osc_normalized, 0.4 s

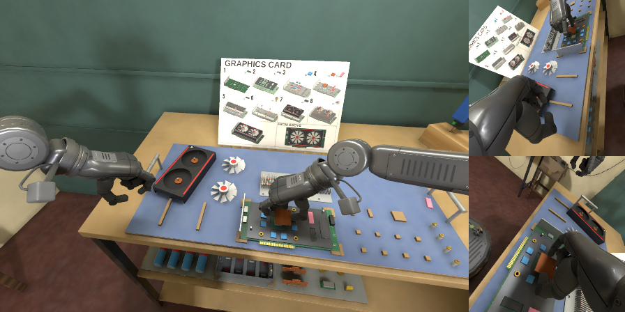R 449 -53 39, -7 0 -100, 0 100 0, 22, tips 17 21 107, 17 71 108, 6 45 63, -11 43 56, -22 42 51. L 406 288 122, 0 0 -100, -64 77 -1, 10, tips 17 -29 107, 18 -65 108, 7 -43 74, -10 -40 66, -22 -39 60. Base. Camera 146 15 516, 73 12 -68, 14 -99 -2

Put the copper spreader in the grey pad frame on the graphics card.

[-0.008, 0.029, -0.071, 0.000, 0.000, 0.000, 0.86, 0.000, 0.000, 0.000, 0.000, 0.000, 0.000, 0.000, 0.000, 0.000, 0.000, 0.000, 0.000, 0.000, 0.000, 0.000, 0.000, -0.003, 0.001, 0.000, 0.000, 0.000, 0.80, 0.000, 0.000, 0.000, 0.000, 0.000, 0.000, 0.000, 0.000, 0.000, 0.000, 0.000, 0.000, 0.000, 0.000, 0.000, 0.000, 0.000, 0.000]
